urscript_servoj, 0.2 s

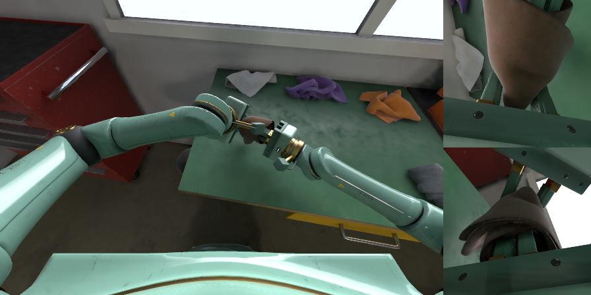R joints 26 50 -48 120 147 0 174, 483 -84 908, 60 80 -1, 10 -7 99, 5. L joints 71 17 -76 113 56 -91 -11, 507 -61 901, 57 -42 -71, -57 42 -71, 31. Torso joints 260. Base. Head 0 57. Camera 169 0 1281, 54 0 -84, 0 -100 0
servoj([0.4616, 0.8665, -0.8326, 2.0894, 2.5696, -0.0072, 3.0294]) # right
rq_move(244) # right
servoj([1.2320, 0.3022, -1.3275, 1.9739, 0.9696, -1.5828, -0.1879]) # left
rq_move(183) # left
set_torso([0.260])
set_base([0.000, 0.000, 0.0000])
set_head([0.0009, 0.9990])

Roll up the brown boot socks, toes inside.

servoj([0.4674, 0.8649, -0.8387, 2.0851, 2.5637, -0.0136, 3.0236]) # right
rq_move(255) # right
servoj([1.2329, 0.2977, -1.3257, 1.9736, 0.9713, -1.5822, -0.1848]) # left
rq_move(197) # left
set_base([0.000, 0.000, 0.0001])
set_head([0.0037, 0.9974])
